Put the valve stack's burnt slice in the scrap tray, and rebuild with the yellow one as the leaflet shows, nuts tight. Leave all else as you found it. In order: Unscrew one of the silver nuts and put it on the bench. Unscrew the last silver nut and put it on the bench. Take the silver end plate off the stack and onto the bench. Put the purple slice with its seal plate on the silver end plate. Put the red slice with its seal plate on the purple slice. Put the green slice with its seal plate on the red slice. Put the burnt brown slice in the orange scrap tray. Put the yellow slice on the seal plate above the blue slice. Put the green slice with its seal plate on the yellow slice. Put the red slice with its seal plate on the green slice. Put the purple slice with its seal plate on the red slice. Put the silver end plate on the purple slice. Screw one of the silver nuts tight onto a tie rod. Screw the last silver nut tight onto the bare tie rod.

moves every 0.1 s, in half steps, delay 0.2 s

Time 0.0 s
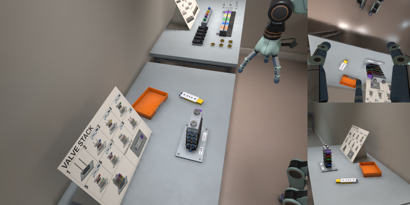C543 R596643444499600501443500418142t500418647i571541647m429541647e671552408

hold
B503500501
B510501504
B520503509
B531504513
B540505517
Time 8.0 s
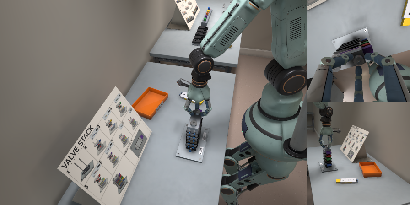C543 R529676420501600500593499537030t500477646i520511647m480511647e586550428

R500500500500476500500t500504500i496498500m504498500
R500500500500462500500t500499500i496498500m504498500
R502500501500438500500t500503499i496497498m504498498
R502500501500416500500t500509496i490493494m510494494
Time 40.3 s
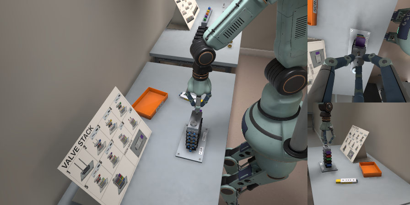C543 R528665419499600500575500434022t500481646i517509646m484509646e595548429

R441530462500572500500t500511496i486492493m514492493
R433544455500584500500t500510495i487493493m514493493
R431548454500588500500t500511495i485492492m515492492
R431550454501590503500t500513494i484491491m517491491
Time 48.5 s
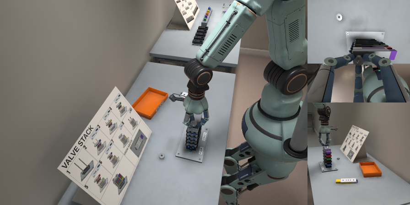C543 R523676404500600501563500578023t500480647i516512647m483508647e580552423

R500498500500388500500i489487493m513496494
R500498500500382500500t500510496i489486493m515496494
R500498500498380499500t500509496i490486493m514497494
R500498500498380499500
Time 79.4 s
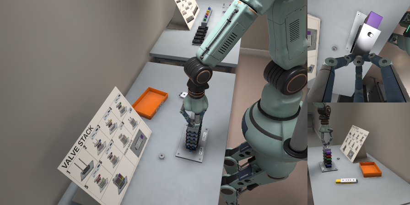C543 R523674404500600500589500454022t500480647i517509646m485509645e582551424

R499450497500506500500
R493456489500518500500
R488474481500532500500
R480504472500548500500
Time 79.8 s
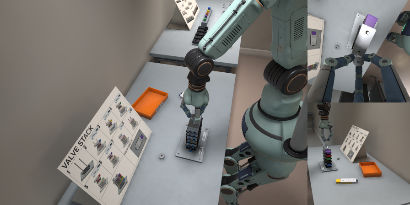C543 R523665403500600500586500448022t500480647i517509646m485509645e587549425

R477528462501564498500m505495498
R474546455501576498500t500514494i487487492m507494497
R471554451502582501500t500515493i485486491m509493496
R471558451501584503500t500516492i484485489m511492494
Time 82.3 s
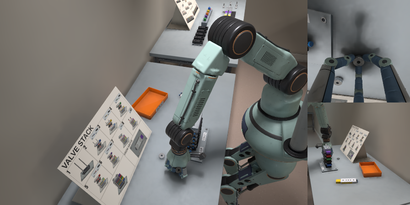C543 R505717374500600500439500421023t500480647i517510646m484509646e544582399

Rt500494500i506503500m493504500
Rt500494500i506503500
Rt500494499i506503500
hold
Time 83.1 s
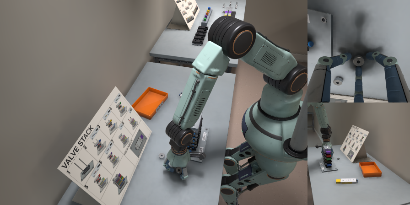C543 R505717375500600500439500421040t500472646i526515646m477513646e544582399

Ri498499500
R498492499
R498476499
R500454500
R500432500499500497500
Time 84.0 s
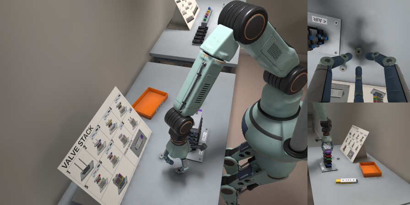C543 R505698375500600500437499422039t500473647i524514646m476513646e554570405

R519408549501544498500
R524420564501558498500
R528432576501568498500
R531440585503578499500
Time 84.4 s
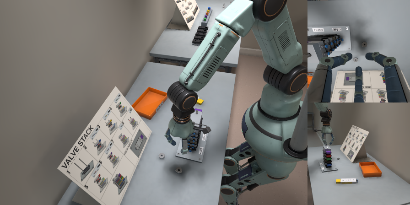C543 R509678385500600499416500446038t500473647i524514646m476513646e567558414

R533448591503582499500
R534454589503580499500
R531466579503574499500
R525484562503558499500
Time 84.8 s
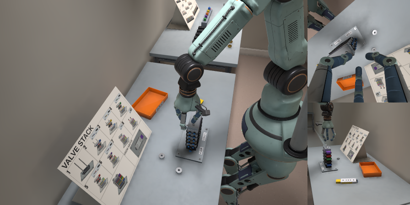C543 R517666404500600499400500501038t500473647i524514646m476513646e582551424

R515504541501538498500
R507520522501520498500
R504522508503508499500
R501512503502502501500
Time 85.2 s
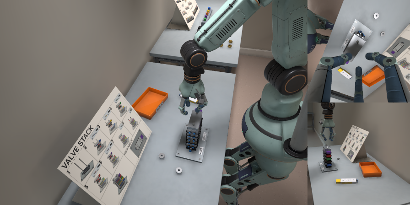C543 R521666413501600499405501532038t500473647i524514646m476513646e587550427

hold
hold
hold
Rt500490501i496498501m504498501
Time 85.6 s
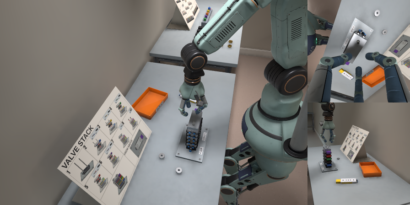C543 R521667414500600500406500533038t500473647i524514646m476513646e586550427

Rt500487502
Rt500487502i496498501m504498501
Rt500487501i496498501m504498501
Rt500487500i496498500m504498500
Rt500488500i495497500m505497500
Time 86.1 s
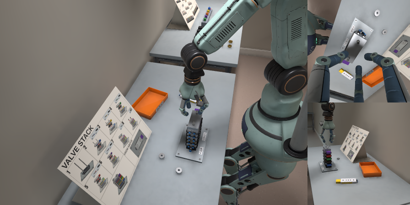C543 R521667414500600500406500533042t500460649i520512647m480512648e586550427

Rt500489499i495497499m506497499
Rt500490498i495497499m505497499
Rt500492498
hold
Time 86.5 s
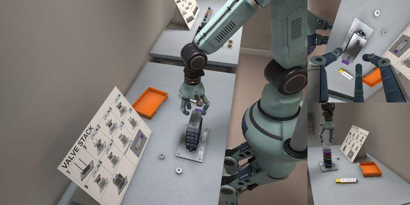C543 R521667414500600500406500533044t500444648i515509647m486508647e586550427

hold
R497512501
R497524501
R495536502
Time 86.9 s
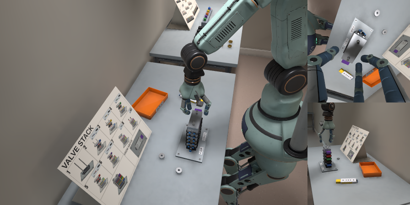C543 R521668414500600500406500533044t500438647i512507647m488507647e585550427

R495544502
R497540501
R497528501
R500522500
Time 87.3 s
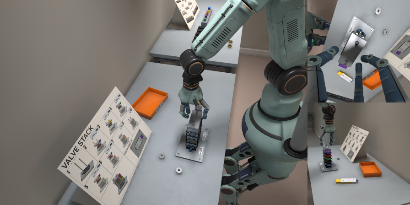C543 R520676414501600500406501533044t500438646i512507647m488507647e579552426

R500518500
hold
R500502500
hold
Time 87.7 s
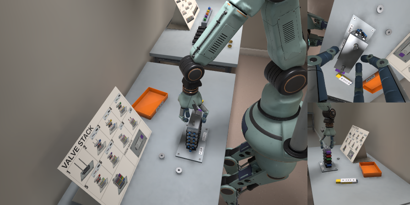C543 R520680414501600500406500533044t500438646i512507647m488507647e576553426

hold
Rt500509500i496497500m505497500
hold
Rt500508500i496497500m505497500
Rt500501500i495497500m505497500
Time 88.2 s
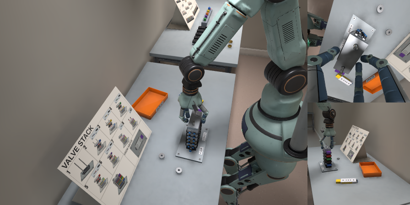C543 R520680414500600500406500533036t500445647i510506647m491505647e576553426

Ri495498500
Rt500509500i491495495m510494494
Rt500529495i473485476m528484475
Rt500545486i461478453m540478452
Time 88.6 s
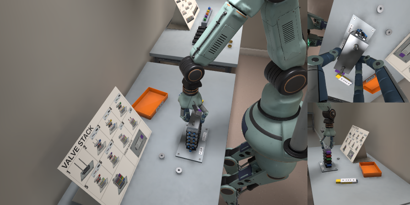C543 R520680414500600500406500533030t500446647i507503647m494503648e576553426

Rt500550482i459478446m542477444
Rt500550481i459477446m542476444
Ri459477447
R500498500
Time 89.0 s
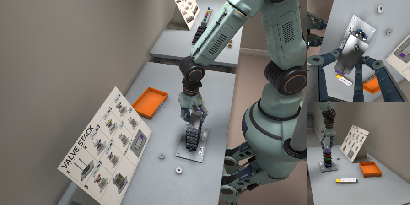C543 R520681414500600500406500533025t500449646i505502645m496502646e576553426

hold
R500500500
R501500498
hold
R502498501
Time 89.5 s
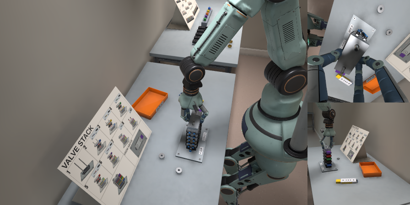C543 R520681414500600500406500533025t500450646i505503645m496503646e576553425

Rm542475444
hold
R500500500
hold
hold
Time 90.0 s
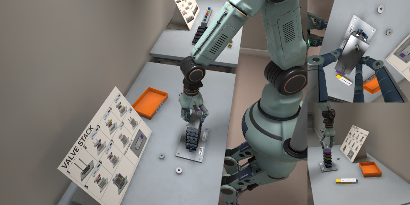C543 R520681414500600500406500533025t500450646i505503645m496503646e576553426

hold
R500490500
R500476500
R500460500
R500444500
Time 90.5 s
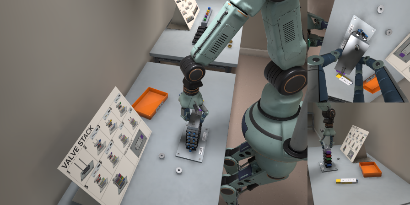C543 R520678414500600500406500533025t500450646i505503645m496503646e578552426

R498436499
R493438502
R481460506
R469486510
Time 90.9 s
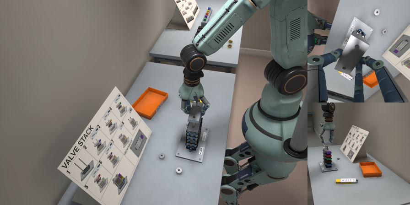C543 R520666414500600500406500533025t500450646i505503645m496503646e586550427

R457518514
R447546517
R439564521
R435572521
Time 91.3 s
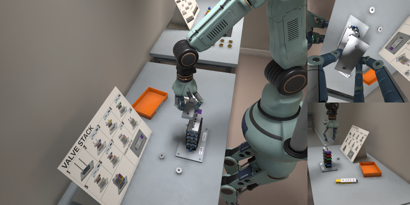C543 R511668417501600500406501533025t500450646i505503645m496503646e578552427

R432574523
R433576521
R440582519
R452586517
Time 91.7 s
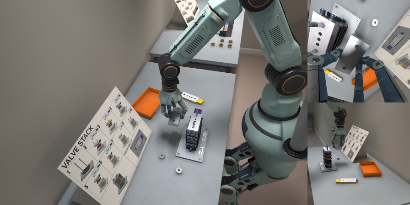C543 R497684422501600500406501533025t500450646i505503645m496503646e559563427

R464590512
R476590508
R488578504
R497564501
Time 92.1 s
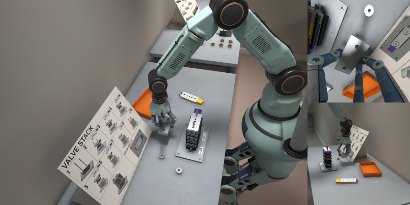C543 R488704425501600500406501533025t500450646i505503645m496503646e544576428

R500548500
R500536500
R500524500
R500514500
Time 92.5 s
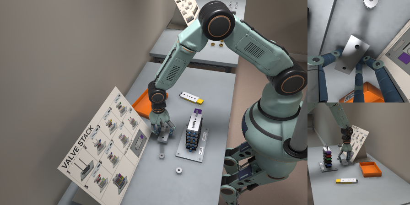C543 R488715425501600500406500533025t500450646i505503645m496503646e538583428

hold
hold
hold
R502500501t500505501i483489486m520488483
Rt500477498i507503501m493504500
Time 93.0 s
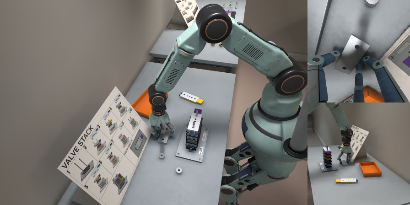C543 R488717425500600500406500533025t500450646i505503645m496503646e537584428

R500500500t500472496i507504501
Rt500470494
Rt500487499
Rt500504503m498501501
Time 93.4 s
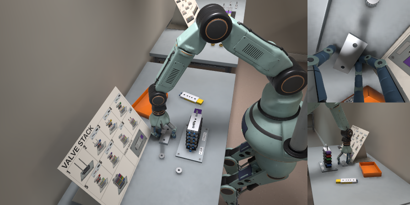C543 R488717425500600500406500533051t500422643i510506646m490506646e537584428

Rt500511504
Rt500509503
hold
Rt500502501
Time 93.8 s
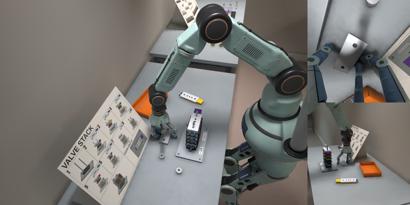C543 R488717425500600500406500533050t500428646i512507647m488507647e537584428

hold
hold
R498490499499500502500
R496476501
R497454501
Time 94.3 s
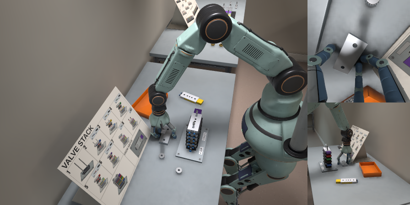C543 R487716425500600500406500533050t500429647i512507647m488507647e538583428

R499432502
R500414500
R503404499
R510402497
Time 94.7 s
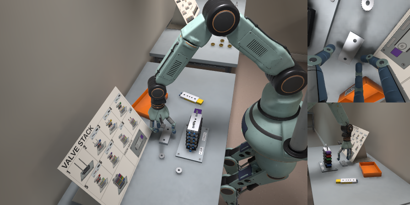C543 R487703426499600500406499533050t500429647i512507647m488507647e545575428

R521404495
R538410490
R557418484
R577436481
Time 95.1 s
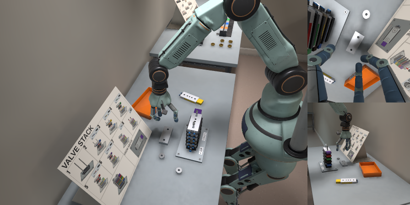C543 R492682424499600500406499533050t500429647i512507647m488507647e558563428

R589450477
R589464477
R582480478
R563510484
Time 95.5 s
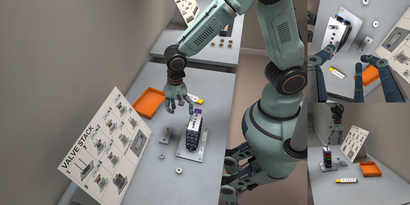C543 R510670419499600500406499533050t500429647i512507647m488507647e577553427

R540538489
R519558494
R505564498
R500556500
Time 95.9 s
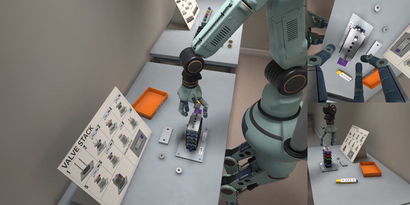C543 R520677417499600500406499533050t500429647i512507647m488507647e579552427

R502544501
R502530501
R500522500
R500512500
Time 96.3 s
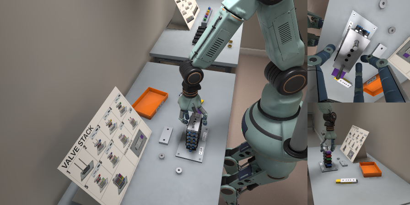C543 R520687417500600500406500533050t500429647i512507647m488507647e571555426

hold
hold
hold
hold
hold
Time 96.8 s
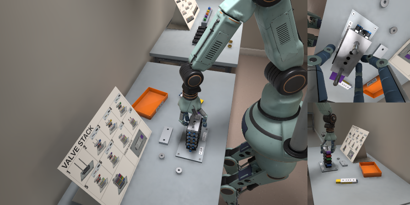C543 R520688417500600500406500533050t500429647i512507647m488507647e570556426

hold
Rt500514500i496498500m504497500
hold
Rt500512500i496498500m504497500
R501500498t500504500i495497500m501500500
Rt500503500
